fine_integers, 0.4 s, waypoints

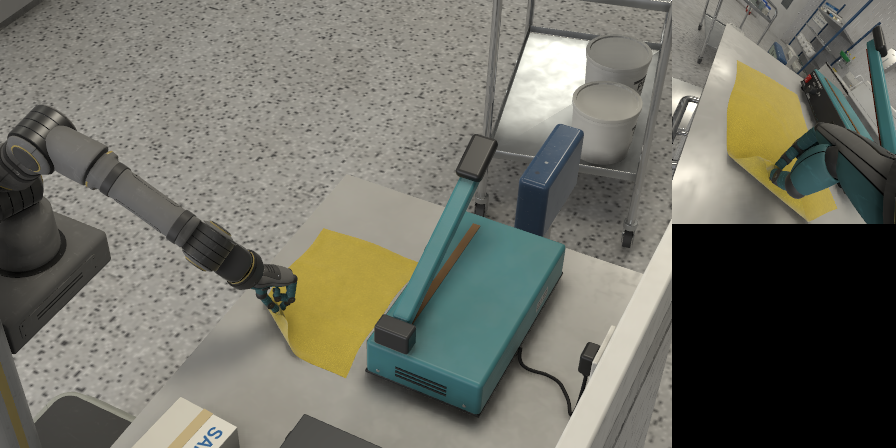R 108 -526 936, 0 0 -100, 76 -64 0, 0, tips 13 35 102, 14 47 103, 5 38 53. Camera -969 -1280 2288, 64 38 -67, 49 -87 -2
10825,-52580,93558,-28486,-13247,-50,0,1320,3479,10229,1379,4687,10323,547,3765,5274

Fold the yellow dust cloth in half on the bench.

11248,-52839,93606,-28501,-13259,-3,0,1328,3747,10127,1367,4464,10239,544,3717,5312
